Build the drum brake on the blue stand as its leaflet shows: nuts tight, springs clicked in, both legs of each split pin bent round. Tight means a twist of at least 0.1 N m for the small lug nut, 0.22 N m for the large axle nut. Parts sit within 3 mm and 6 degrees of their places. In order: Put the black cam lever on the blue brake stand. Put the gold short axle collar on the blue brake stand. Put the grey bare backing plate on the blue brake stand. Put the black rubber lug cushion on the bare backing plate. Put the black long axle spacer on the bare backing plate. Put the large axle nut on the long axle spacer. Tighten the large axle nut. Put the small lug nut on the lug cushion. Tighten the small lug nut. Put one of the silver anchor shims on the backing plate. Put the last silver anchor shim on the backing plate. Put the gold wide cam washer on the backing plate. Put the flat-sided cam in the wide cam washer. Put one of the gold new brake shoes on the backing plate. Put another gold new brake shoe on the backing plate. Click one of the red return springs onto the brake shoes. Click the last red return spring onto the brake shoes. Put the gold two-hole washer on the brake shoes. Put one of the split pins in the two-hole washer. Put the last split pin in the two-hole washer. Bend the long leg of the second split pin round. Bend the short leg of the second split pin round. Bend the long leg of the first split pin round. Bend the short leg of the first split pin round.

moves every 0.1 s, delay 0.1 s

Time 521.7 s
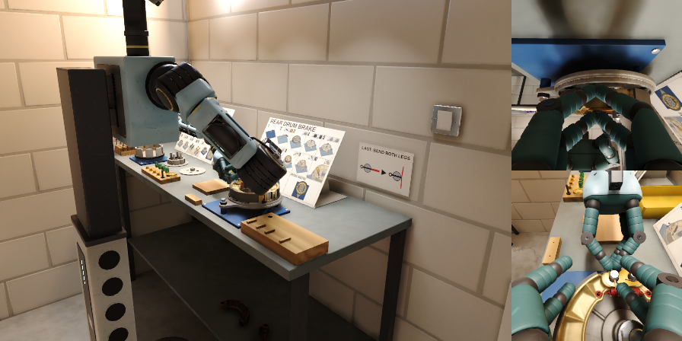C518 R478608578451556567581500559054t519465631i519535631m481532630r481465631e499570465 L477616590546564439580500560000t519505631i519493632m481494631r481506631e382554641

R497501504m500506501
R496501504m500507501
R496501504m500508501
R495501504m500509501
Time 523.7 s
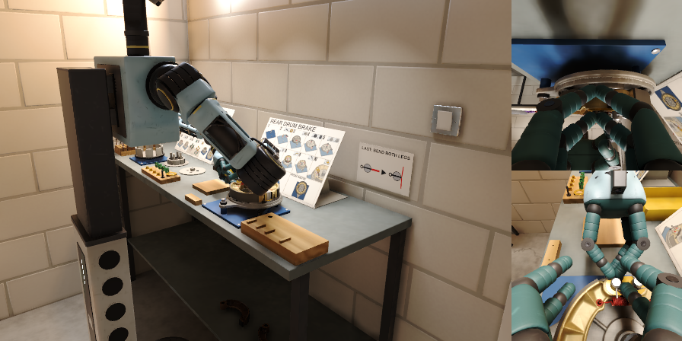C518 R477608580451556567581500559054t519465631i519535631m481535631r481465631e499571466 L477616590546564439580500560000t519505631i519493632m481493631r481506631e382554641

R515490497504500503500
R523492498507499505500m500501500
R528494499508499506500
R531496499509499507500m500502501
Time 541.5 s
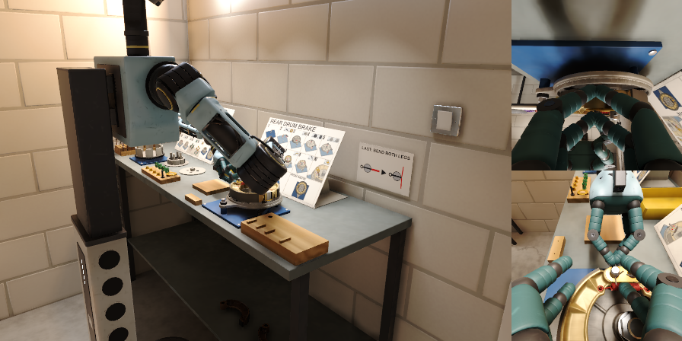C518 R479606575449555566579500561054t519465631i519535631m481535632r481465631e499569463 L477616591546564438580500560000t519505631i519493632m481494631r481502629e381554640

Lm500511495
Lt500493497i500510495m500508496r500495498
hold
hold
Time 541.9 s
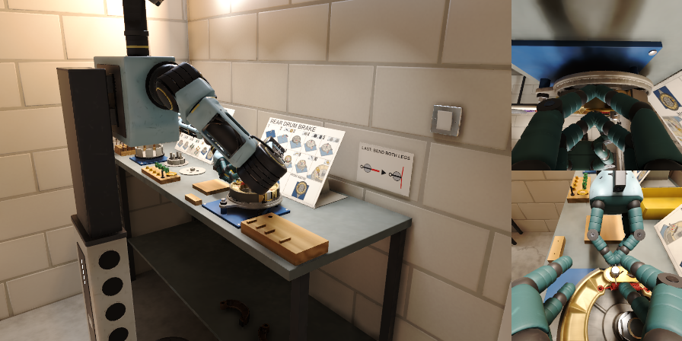C518 R479606575449555566579500561054t519465631i519535631m481535632r481465631e499569463 L477616591546564438580500560000t519504631i519493632m481494630r481502629e381554640

L500499498
L500498498m500508497
L499496498
L499495498
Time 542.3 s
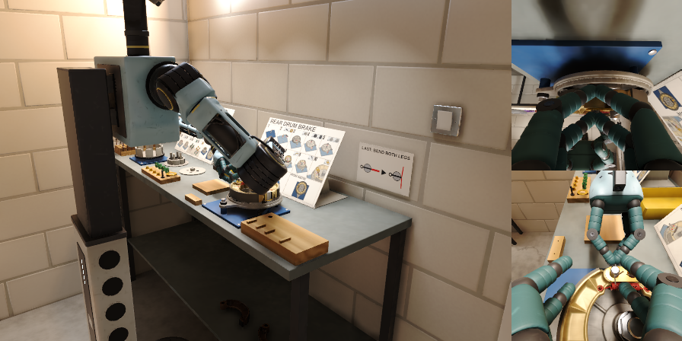C518 R480606575449555566579500561054t519465631i519535631m481535632r481465631e499569463 L477616591546564438580500560000t519504631i519493632m481493631r481503630e381554641

Li500511495m500510496r500493497
L499497499i500513494m500512494r500491496
Lt500492496i500514493m500514493r500490495
Lt500491496i500515493m500515493r500489495
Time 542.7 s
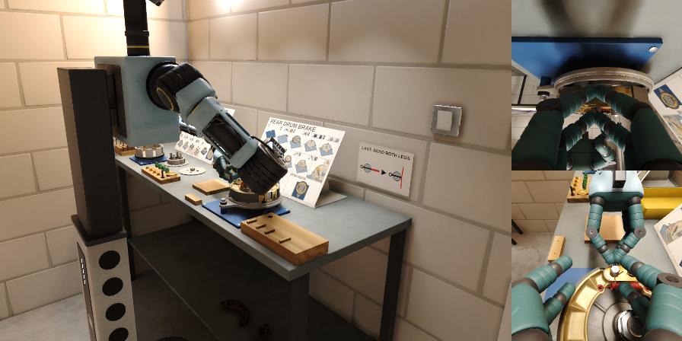C518 R480606575449555566579500561054t519465631i519535631m481535632r481465631e499569463 L477615591546564439580500560000t519504631i519493632m481492631r481504630e381554641

Lt500490495i500516492m500516492r500487494
Li500518491m500517492r500486493
Lt500489494m500518491r500485492
hold
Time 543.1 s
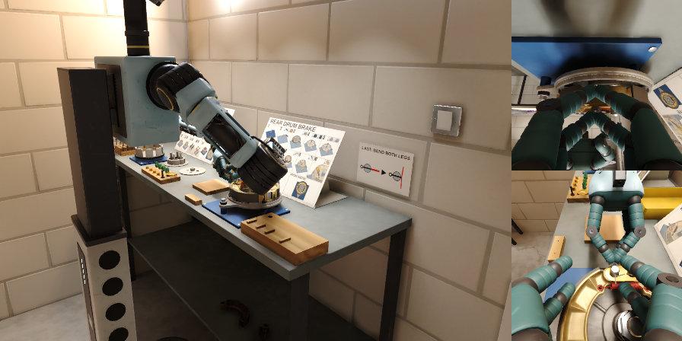C518 R480606575449555566579500561054t519465631i519535631m481535632r481465631e499569463 L477615591546564439580500560000t519504631i519493632m481493631r481503630e381554641

hold
hold
hold
hold
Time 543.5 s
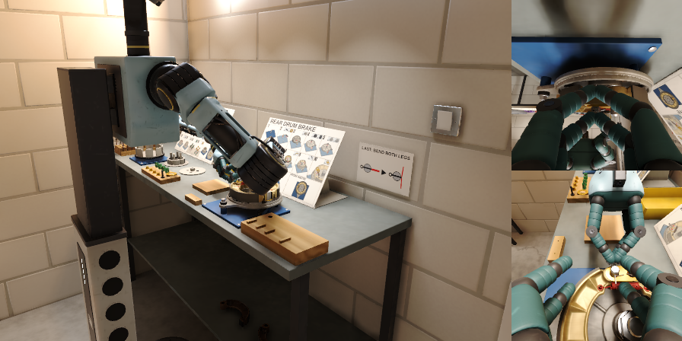C518 R480606575449555566579500561054t519465631i519535631m481535632r481465631e499569463 L477615591546564439580500560000t519504631i519493632m481493631r481503630e381554641

hold
hold
hold
hold
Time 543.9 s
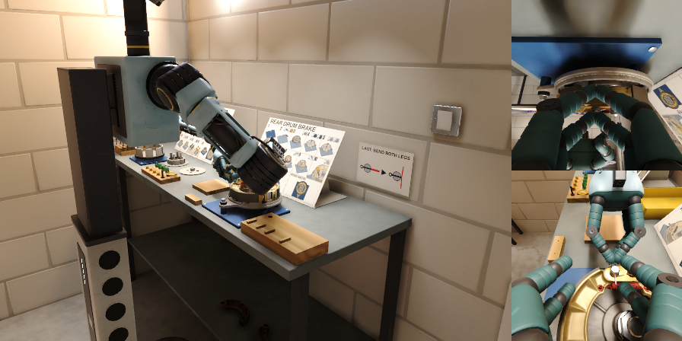C518 R480606575449555566579500561054t519465631i519535631m481535632r481465631e499569463 L477615591546564439580500560000t519504631i519493632m481493631r481503630e381554641

hold
hold
hold
L499501499
L499502498
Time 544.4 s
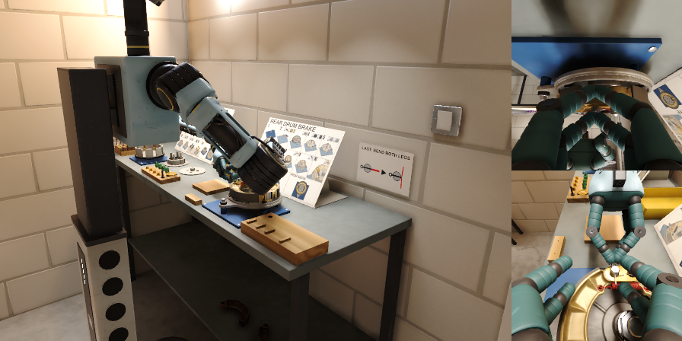C518 R480606575449555566579500561054t519465631i519535631m481535632r481465631e499569463 L477615591546564439580500560000t519504631i519493632m481493631r481503630e381554641

L499503498
L499503498
L499503499
L499503498t500493497i500512495m500511495r500492496
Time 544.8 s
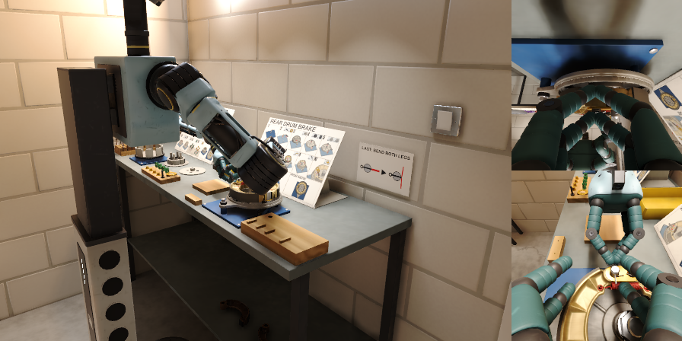C518 R480606575449555566579500561054t519465631i519535631m481535632r481465631e499569463 L477615591546564438580500560000t519504631i519493632m481493631r481503630e381554641

Lt500494498i500510496m500510496r500493497
hold
Lt500493497i500512494m500511495r500491496
L500501499t500492496i500514493m500513494r500490495
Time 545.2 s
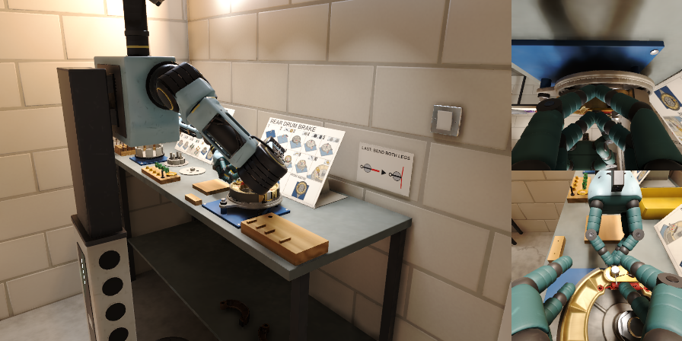C518 R480606575449555566579500561054t519465631i519535631m481535632r481465631e499569463 L476616590546564438580500560000t519504631i519493632m481493632r481504630e381554641

Lt500491495i500515492m500514493r500488494
L500502499t500490495i500516492m500515492r500487493
Li500517491m500516492r500486493
Lt500489494i500518490m500517491r500485492
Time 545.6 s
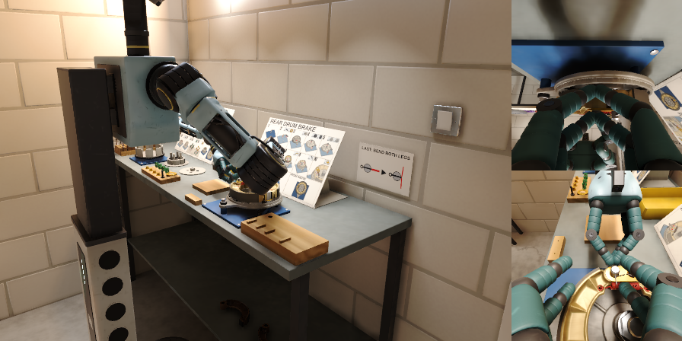C518 R480606575449555566579500561054t519465631i519535631m481535632r481465631e499569463 L476616590546564438580500560000t519504631i519493632m481493631r481504630e381554640

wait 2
R501495497500499500500 L500502498501499501500t500489495i500518491
R503492497501499500500
R509491502502499501500
R516493509504500503500
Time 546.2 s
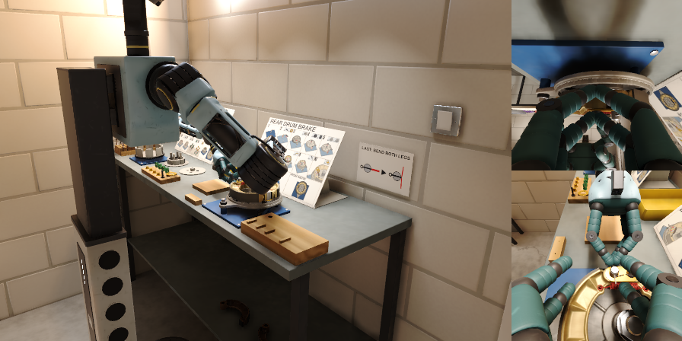C518 R481604575448554566579500562054t519465631i519535631m481535632r481465631e500568462 L476616590546564439580500561000t519504631i519493632m481493631r481504630e381554641

R523498519506500505500
R528502525508500506500 L500502499m500517491
R529505528508501506500
R527507526508501505500
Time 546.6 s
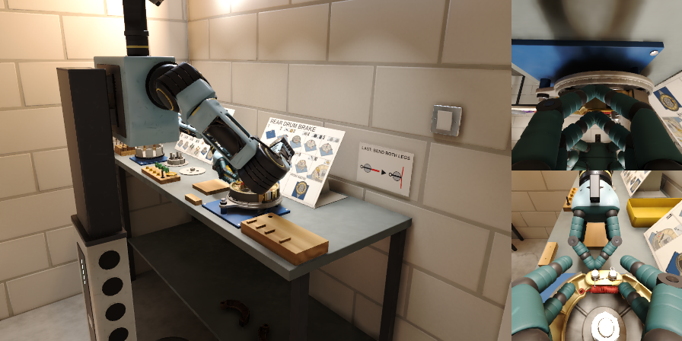C518 R490605583445546570579500562054t519465631i519535631m481535632r481465631e499571470 L476616590546564439580500561000t519504631i519493632m481493631r481504630e381554641

R519510518
R510511510
R503509503
L500501498
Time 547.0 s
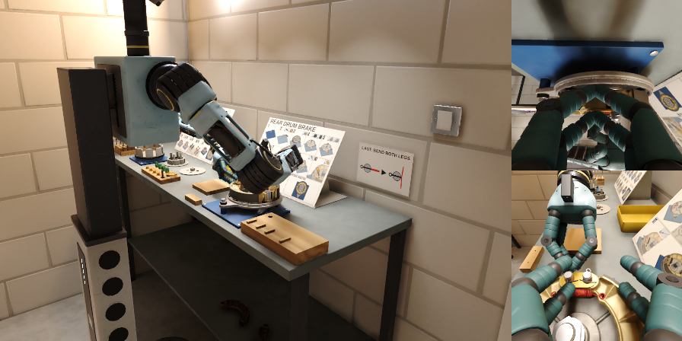C518 R493607587444542572579500561054t519465631i519535631m481535632r481465631e498574476 L476616590546564439580500561000t519504631i519493632m481493631r481504630e381554641

hold
hold
hold
R497500497
R495500495
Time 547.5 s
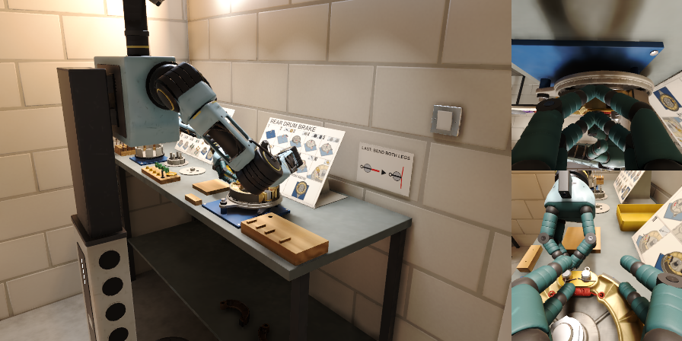C518 R493608587445542572579500561054t519465631i519535631m481535632r481465631e498574476 L476616590546564439580500561000t519504631i519493632m481493631r481504630e381554641

R492500493
R491499493
R493499495500500501500
Rr500495501
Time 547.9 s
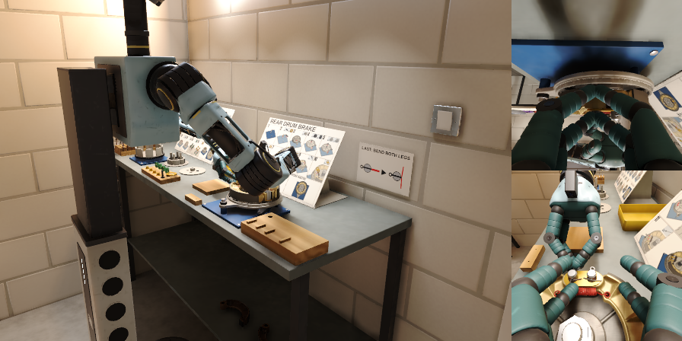C518 R491608585445542572579500561054t519465631i519535631m481535632r481471630e497574473 L477616590546564439580500561000t519504631i519493632m481493631r481504630e381554641

R497500498r500492501
Rr500490502
Rr500489502
Rr500487502
R497500499r500486501
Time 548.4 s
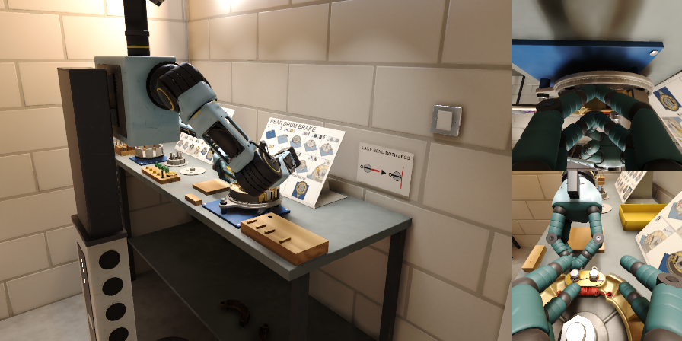C518 R491608585445542572579500561054t519465631i519535631m481535632r481471631e497574473 L477616590546564439580500561000t519504631i519493632m481493631r481504630e381554641

Rr500485501
Rr500484501
R496500499r500483500
R494500500r500482500
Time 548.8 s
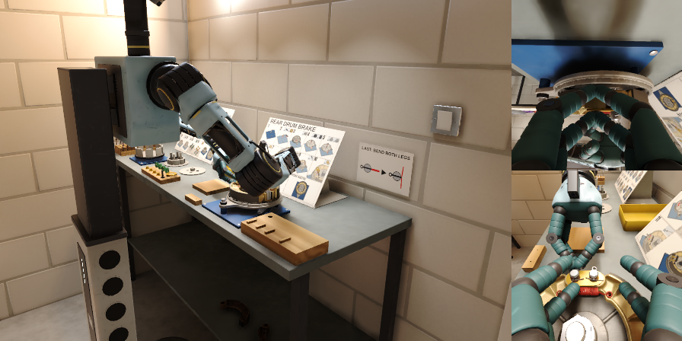C518 R491608585445542572579500561054t519465631i519535631m481535632r481470631e497574473 L477616591546564439580500561000t519504631i519493632m481493631r481504630e381554641

R493500501r500481500
Rr500480500
Rr500479500
Rr500478500
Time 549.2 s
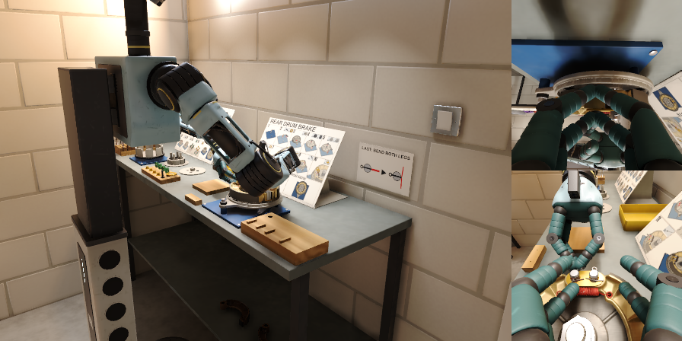C518 R491608585445542572579500561054t519465631i519535631m481535632r481469631e497574473 L477616591546564439580500561000t519504631i519493632m481493631r481504630e381554641

Rr500478500
L499501498
Rr500480499
Rr500480499
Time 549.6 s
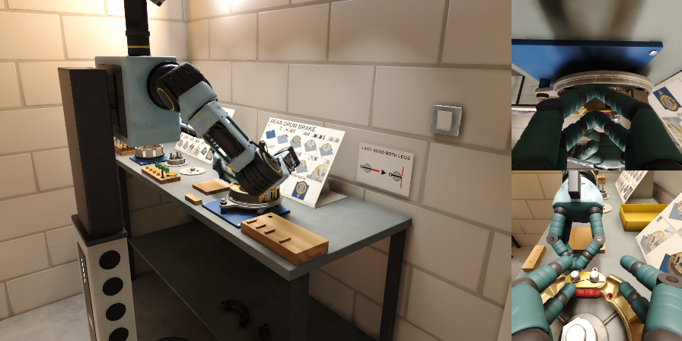C518 R491608585445542572579500561054t519465631i519535631m481535632r481466631e497574473 L477616591546564439580500561000t519504631i519493632m481493631r481504630e381554641

Rr500480499
R495500499r500480499
R494500500
R493500502
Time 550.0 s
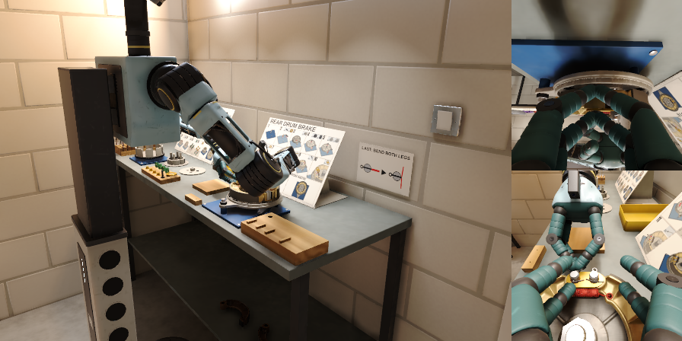C518 R491608585445542572579500561054t519465631i519535631m481535632r481466631e497574473 L477616591546564439580500561000t519504631i519493632m481493631r481504630e381554641

R493500503r500479499
hold
R493500503
hold
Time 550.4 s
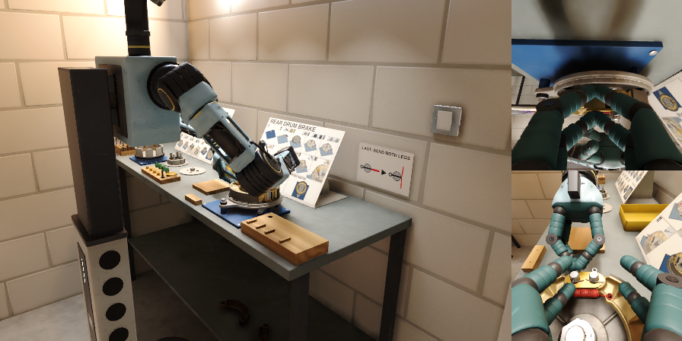C518 R490608585445543571579500561054t519465631i519535631m481535632r481465631e497574474 L477616591546564439580500561000t519504631i519493632m481493631r481504630e381554641

hold
hold
R492501503501502501500
R492501505501503501500
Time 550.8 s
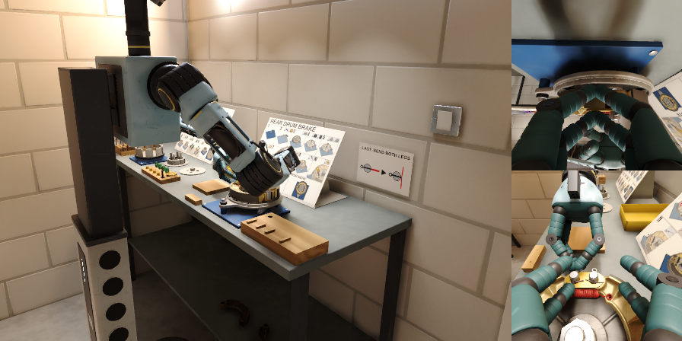C518 R490608586444543571579500561054t519465631i519535631m481535632r481464631e497574474 L477616591546564439579500561000t519504631i519493632m481493631r481504630e381554641

Rr500481500
hold
hold
Rr500485500
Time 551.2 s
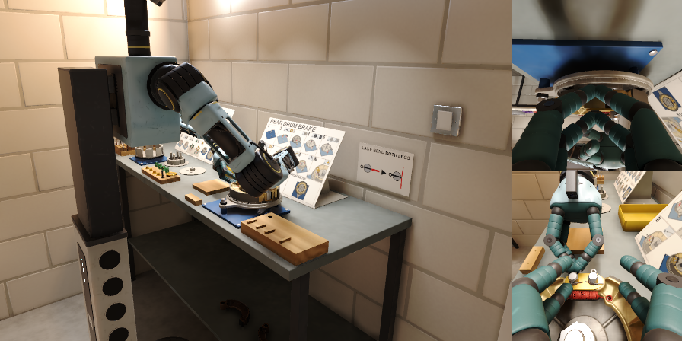C518 R490608586445542572580500560054t519465631i519535631m481535632r481460631e497574474 L477616591546564439579500561000t519504631i519493632m481493631r481504630e381554641

Rr500491500
Rr500506501
Rr500514500 L499502498
Rr500515500
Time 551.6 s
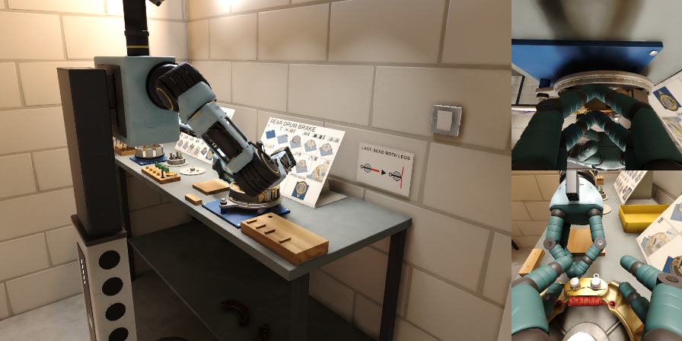C518 R488608587446542573580500560054t519465631i519535631m481535632r481453632e496575474 L477616591546564439579500561000t519504631i519493632m481493631r481504630e381554641

R500498498r500514499
R502495497r500511499
R503492494r500509499
R503489490r500507500
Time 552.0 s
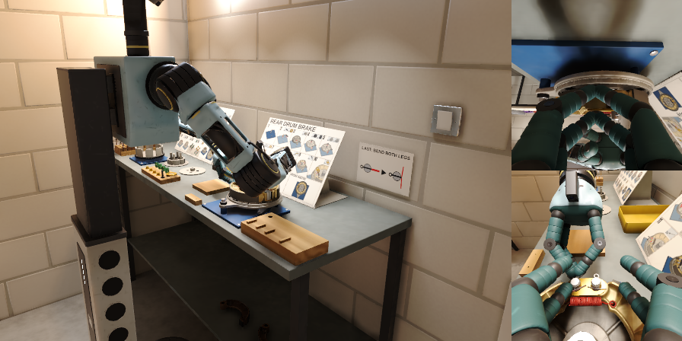C518 R489607587446542573580500559054t519465631i519535631m481535632r481464631e496574473 L476616590547564439579500561000t519504631i519493632m481493631r481504630e381554641

R502489484r500501500 Lt500491496i500515493m500514494r500489495
R500491478r500498501 Li500516492m500515493r500487494
R500494479r500497501
R500496485r500497500 Lt500494498i500510496m500509496r500493498
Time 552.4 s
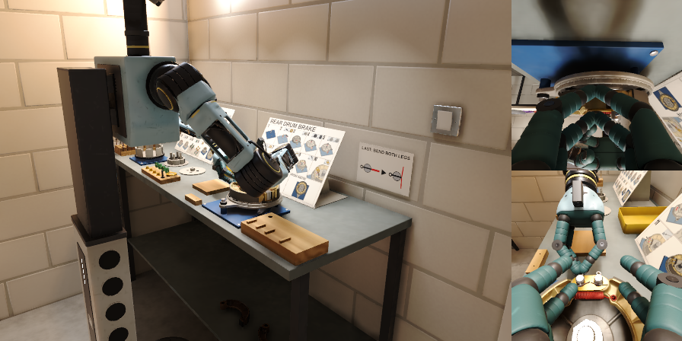C518 R489604582446542573581500559054t519465631i519535631m481535632r481467631e497573468 L476616590546564439579500561000t519504631i519493632m481493631r481504630e381554641

hold
Lt500494497r500493497
Li500511495r500492497
hold
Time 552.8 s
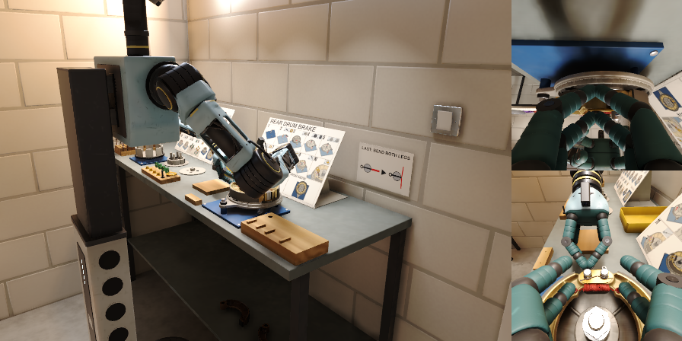C518 R490604580446542573580500559054t519465631i519535631m481535632r481465631e497572466 L476616591546564439579500561000t519504631i519493632m481493631r481504630e381554641

hold
hold
R501502507
R502504514
R503507517
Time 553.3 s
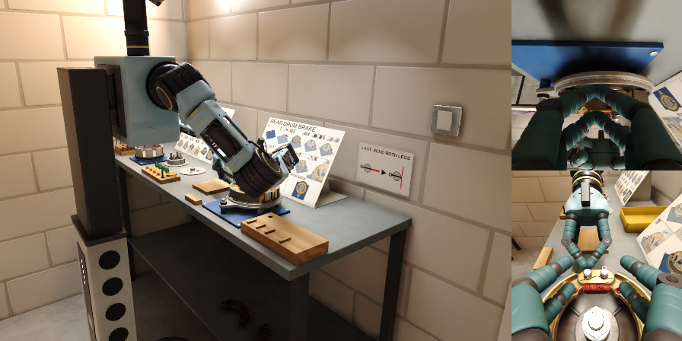C518 R490604580446542573580500560054t519465631i519535631m481535632r481465631e497573468 L476616590546564439579500561000t519504631i519493632m481493631r481504630e381554641

R502508514
R501509508
R501509503
R500506500
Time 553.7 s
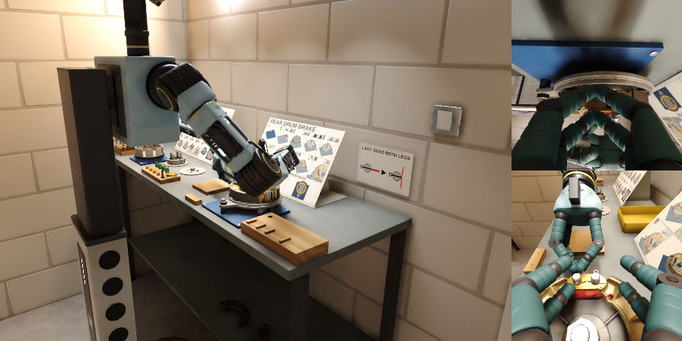C518 R490607585446542573580500560054t519465631i519535631m481535632r481465631e497574473 L476616591546564439579500561000t519504631i519493632m481493631r481504630e381554641

hold
hold
hold
R497501500
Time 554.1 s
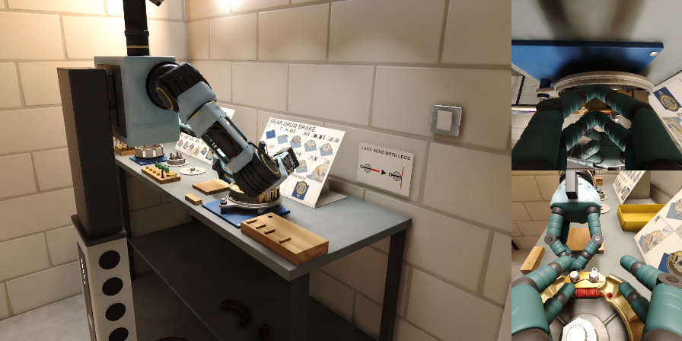C518 R491608585446542573580500560054t519465631i519535631m481535632r481465631e496575473 L476616591546564439579500561000t519504631i519493632m481493631r481504630e381554641

R495502502
R492502504
R492501505e502499505
R493500505e502499504 L500502498m500510495
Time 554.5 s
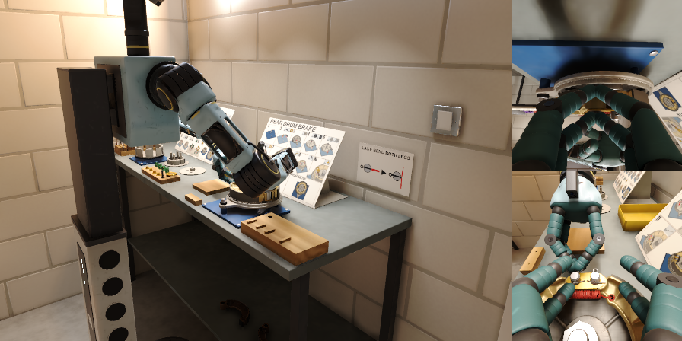C518 R489609586446542573580500560054t519465631i519535631m481535632r481465630e496575473 L477616591546564439579500561000t519504631i519493632m481493631r481504630e381554641

Rr500500501 Lt500493497i500513494m500511495r500491496
L499502498t500492496i500514493m500513494r500489495
Lt500491496i500515493m500514494r500488495
Lt500490496i500516492m500515493r500487494
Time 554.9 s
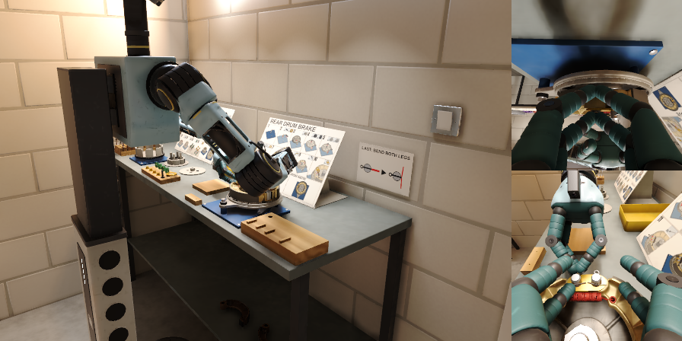C518 R489608586445542572580500560054t519465631i519535631m481535632r481465630e497574474 L477616590547564439579500561000t519504631i519493632m481493631r481504630e381554641

Rr500499502 Lt500490495i500517491m500516492r500486493
L499501499t500489494i500519490m500517491r500484492
hold
Rr500499502
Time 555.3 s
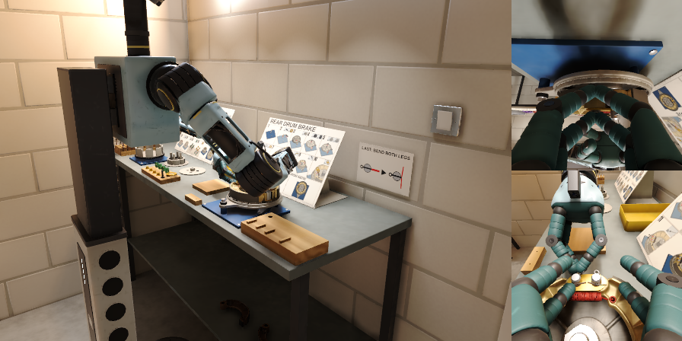C518 R489608586445542572580500560054t519465631i519535631m481535632r481465631e497574474 L477616590546564439579500561000t519504631i519493632m481493631r481504630e381554641

Lr500485492
R497500501 L498502498
R499500499
R500498498
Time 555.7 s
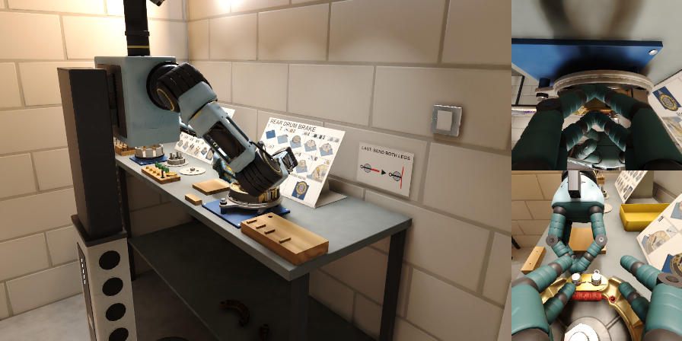C518 R489608586445542572580500560054t519465631i519535631m481535632r481466632e497574473 L477616590547564439579500561000t519504631i519493632m481493631r481504630e381554641

R501495496r500498501 L498502499500501500500
R501491494r500498500
R501489491 L499501499
R500489486r500500499
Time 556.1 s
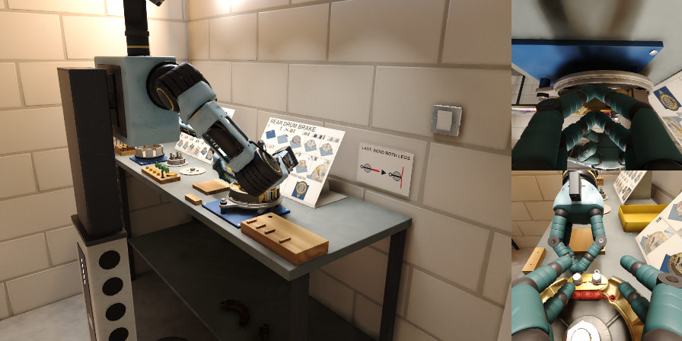C518 R490606584446542573580500560054t519465631i519535631m481535632r481464632e497573471 L477616591546564439580500560000t519504631i519493632m481494631r481505630e381554641

R499491481r500501499 L499502499
R498493484
R498496489
hold
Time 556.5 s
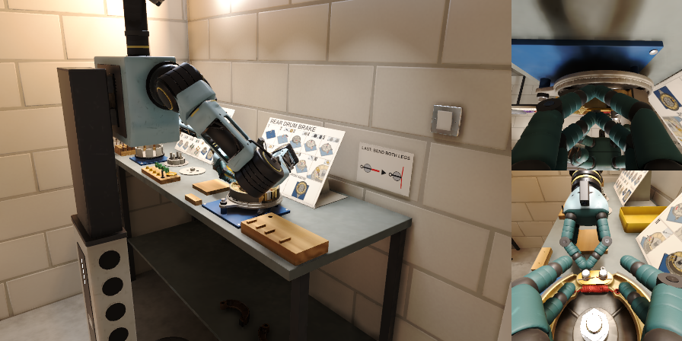C518 R489604580446542573581500559054t519465631i519535631m481535632r481465631e497572466 L477616590546564439580500560000t519504631i519493632m481494631r481505630e381554641

hold
Lt500489495
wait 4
R499499500
hold
hold
hold
R500502508
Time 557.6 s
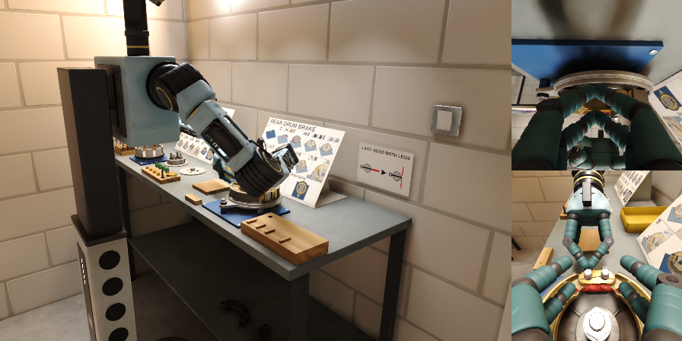C518 R489604580446542573580500560054t519465631i519535631m481535632r481465631e497572466 L477616590546564439580500560000t519504631i519493632m481494631r481504630e381554641

R501505515
R501508517
R501509513
R501510507
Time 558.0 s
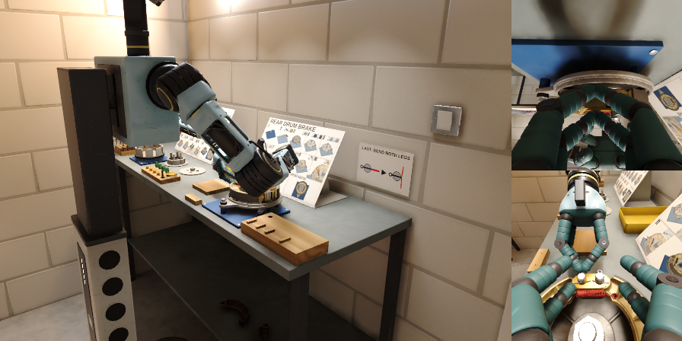C518 R490606585446541573580500560054t519465631i519535631m481535632r481465631e497574471 L477616591546564439580500560000t519504631i519493632m481494631r481504630e381554641

R500509502
R500507500
hold
hold
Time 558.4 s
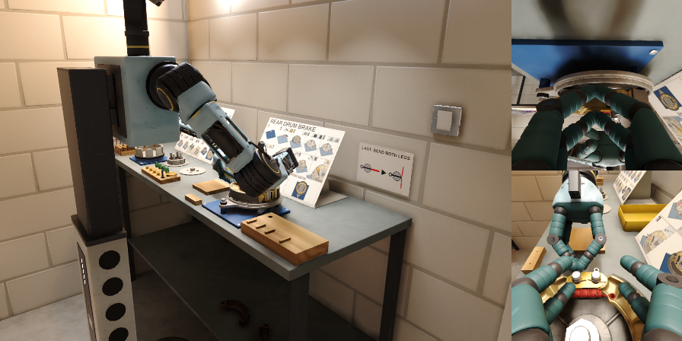C518 R490608585446542573580500560054t519465631i519535631m481535632r481465631e496574472 L477616590546564439580500560000t519504631i519493632m481494631r481504630e381554641

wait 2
R499500500
R498500501
R497500503
R496499503
R496499503
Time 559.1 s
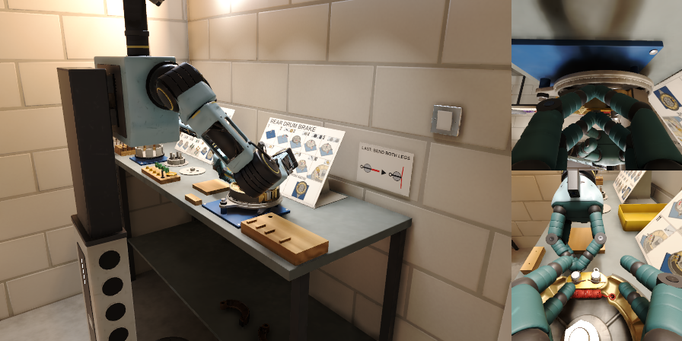C518 R489609586446542573580500560054t519465631i519535631m481535632r481465631e496575473 L477616590546564439580500560000t519504631i519493632m481494631r481504630e381554641

R496499504
R495500505
R495500505
R494500506
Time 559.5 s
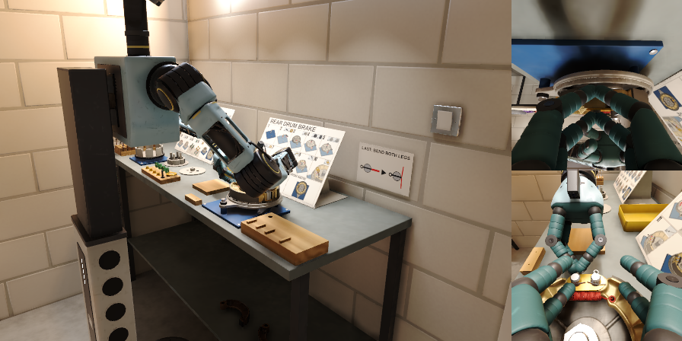C518 R489608586446542573580500560054t519465631i519535631m481535632r481465631e497574474 L477616590546564439580500560000t519504631i519493632m481493631r481504630e381554641

R493500507
hold
Rr500500501
hold
